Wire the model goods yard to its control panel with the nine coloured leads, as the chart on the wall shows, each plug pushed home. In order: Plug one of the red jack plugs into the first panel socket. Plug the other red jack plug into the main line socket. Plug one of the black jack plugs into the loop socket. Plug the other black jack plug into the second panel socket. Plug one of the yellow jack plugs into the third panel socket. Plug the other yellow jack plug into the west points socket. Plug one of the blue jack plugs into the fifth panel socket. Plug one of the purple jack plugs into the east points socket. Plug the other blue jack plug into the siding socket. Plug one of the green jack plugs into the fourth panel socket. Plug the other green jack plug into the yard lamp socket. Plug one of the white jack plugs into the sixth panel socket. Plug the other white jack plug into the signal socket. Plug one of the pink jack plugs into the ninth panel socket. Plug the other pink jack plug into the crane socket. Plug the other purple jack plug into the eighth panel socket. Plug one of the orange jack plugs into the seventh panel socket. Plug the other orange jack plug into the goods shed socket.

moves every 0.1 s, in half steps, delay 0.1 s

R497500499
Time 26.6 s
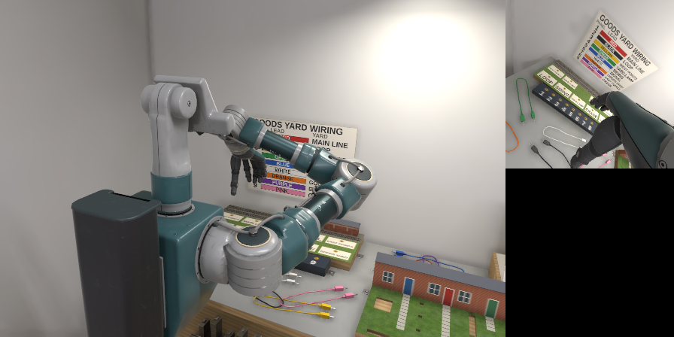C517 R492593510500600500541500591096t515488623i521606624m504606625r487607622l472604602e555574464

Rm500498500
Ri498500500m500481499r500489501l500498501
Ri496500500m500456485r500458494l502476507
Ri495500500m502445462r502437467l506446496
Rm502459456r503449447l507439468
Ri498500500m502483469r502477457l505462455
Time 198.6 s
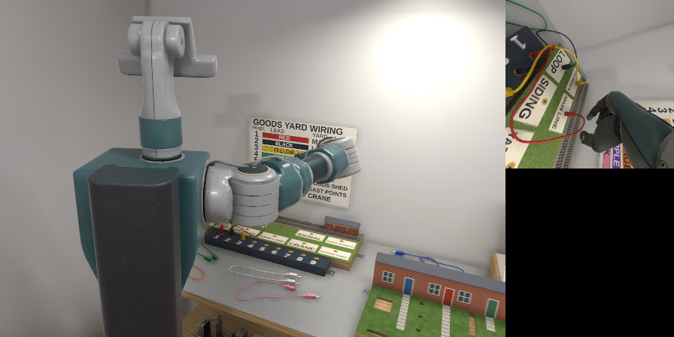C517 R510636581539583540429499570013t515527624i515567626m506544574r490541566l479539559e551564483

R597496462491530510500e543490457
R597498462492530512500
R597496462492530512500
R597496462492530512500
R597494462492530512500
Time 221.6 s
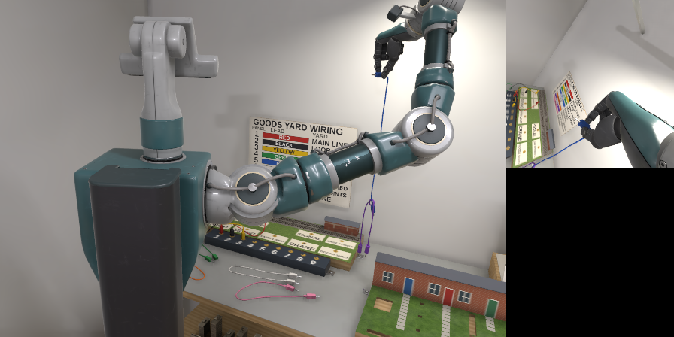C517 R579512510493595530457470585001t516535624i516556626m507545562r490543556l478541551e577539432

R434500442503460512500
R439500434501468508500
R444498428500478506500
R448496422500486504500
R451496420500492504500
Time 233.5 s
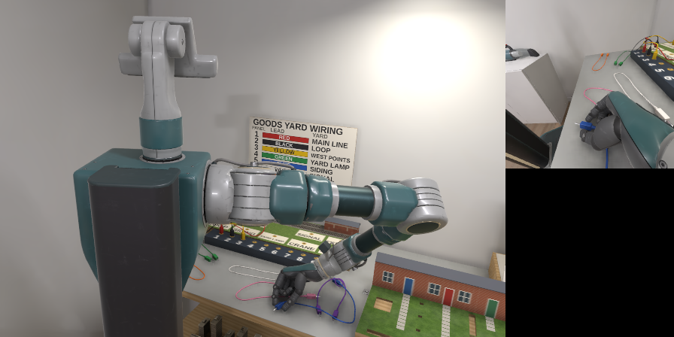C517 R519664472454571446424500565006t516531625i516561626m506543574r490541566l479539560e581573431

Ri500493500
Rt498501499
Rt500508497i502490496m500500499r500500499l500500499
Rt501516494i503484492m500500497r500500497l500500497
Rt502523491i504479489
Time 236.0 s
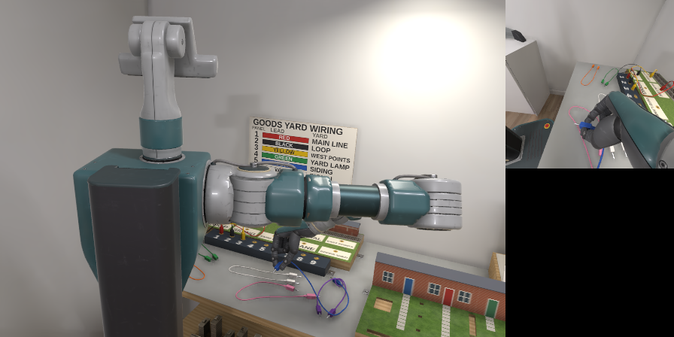C517 R518639485473591467424501565002t516534624i516556626m506545563r490543556l478542551e582567418

R482472574537502468500
R482488580538502466500
R483496582540500465500t502511497i502490497
R481500583540500465500t502513496i502488496
R481502583540500465500t502515495i503485494
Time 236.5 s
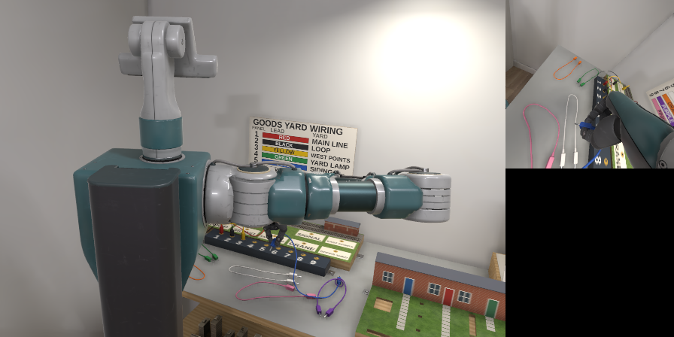C517 R515634508502600501425501566002t517534624i516556626m506545563r490543556l478542551e582567428

R481502583542500464500t502517494i503483493e485502570
R483504582542500464500t502519493i503481492
R483508582542500464500t502522492i503480491
R485522577538502466500
R490538566536502466500
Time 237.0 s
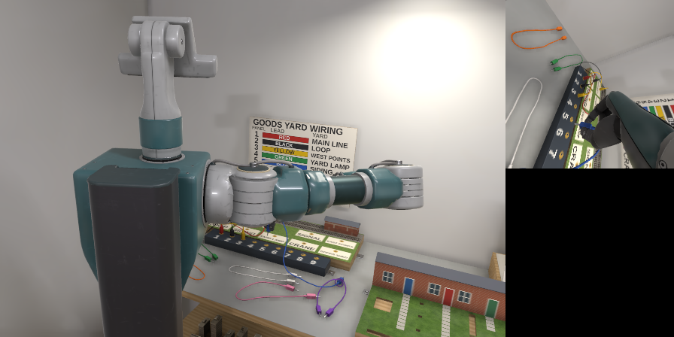C517 R512635532532587537425500566001t517534624i516555625m506545562r490543556l478542551e577569447

R490550547530500473500t502521492
R493556526522500480500
R495550510513500489500
R498534501t502518493i503483493e491516510
R499516498501500497500t501512496i502489496
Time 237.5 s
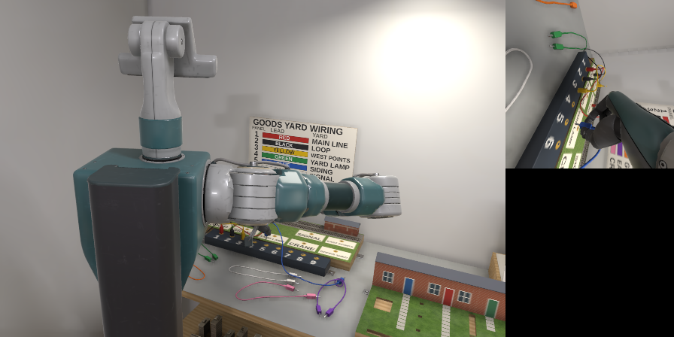C517 R511646542547571552425500567001t517534624i516555626m506545562r490543556l478542551e571580458

Rt501509497i502492497
hold
Ri501491497
Ri501490497
hold
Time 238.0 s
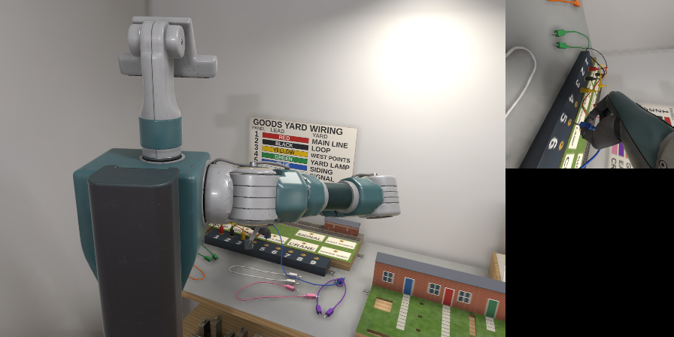C517 R511647542547571553425500567001t517534624i516557626m506545562r490543556l478542551e570580459

hold
Rt501512496i502488495
Ri502487495
hold
hold
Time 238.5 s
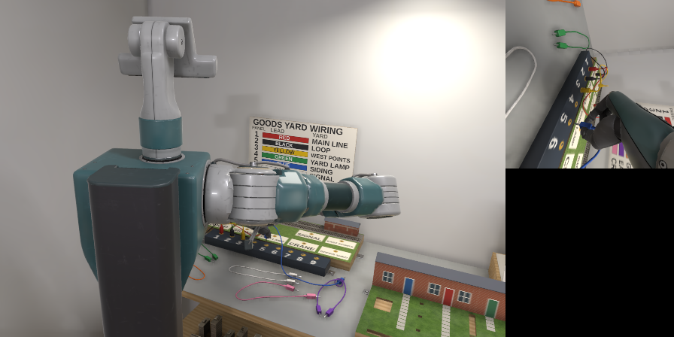C517 R511647542547571552425500567001t517534624i516556626m506545562r490543556l478542551e570580459

hold
R497506499506500498500
R497514497509500496500i502489496
R497516497t500511497
R498510501t500510497
R499506503i501490497
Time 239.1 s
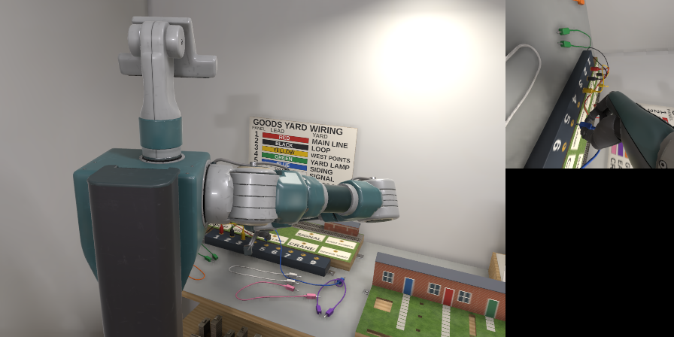C517 R511650542548568555425499567001t517534624i516556626m506545562r490543556l478542551e570583459

hold
R499502503
R500502504
R500502504
hold
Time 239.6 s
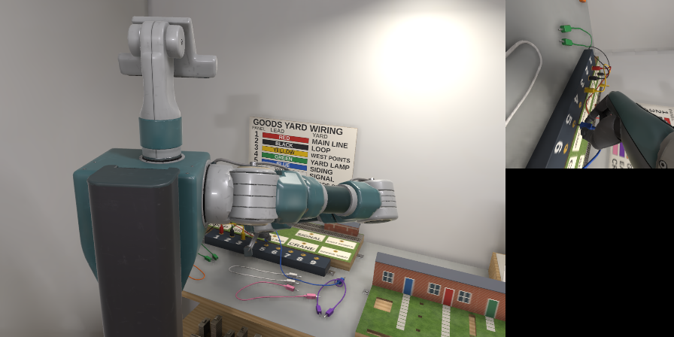C517 R511651543548568555425499567001t516534624i516556626m506545562r490543556l478542551e569583460

R499502496i502489496
R496504491t502513496i502487495
Rt503515495i503485494
Rt503517494i503483493
R501504497t503519493i503481492
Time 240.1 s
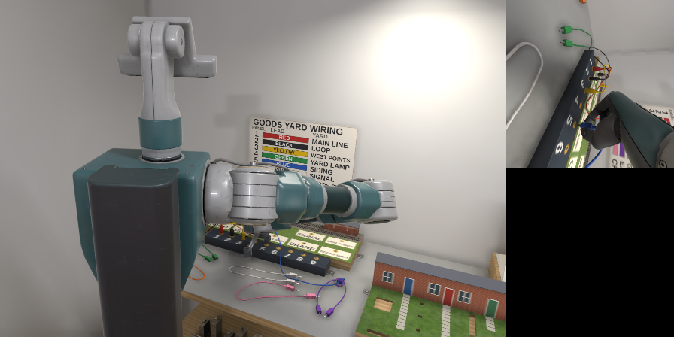C517 R510651543548568555425498567001t516534624i516556626m506545562r490543556l478542551e569584460

Rt503521492i504479491
R499502496
R499492496
R499482496
R499482498t502517494i503482493
